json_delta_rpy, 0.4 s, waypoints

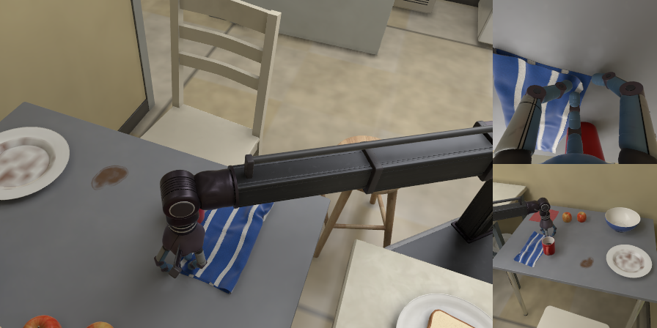R 972 -185 18, 0 -1 -100, 51 -86 1, 28, tips 0 -14 146, 33 19 146, -12 7 147. Camera 1090 312 897, -31 -60 -73, -91 41 5

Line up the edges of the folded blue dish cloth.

{"arm": {"position": {"x": 0.1, "y": 0.0, "z": 1.0}, "grip": 0.11, "thumb": {"thumb_x": 0.0, "thumb_y": 6.3, "thumb_z": 0.1}, "index": {"index_x": -5.5, "index_y": -3.8, "index_z": 0.0}, "middle": {"middle_x": 6.4, "middle_y": -3.3, "middle_z": -0.3}}}
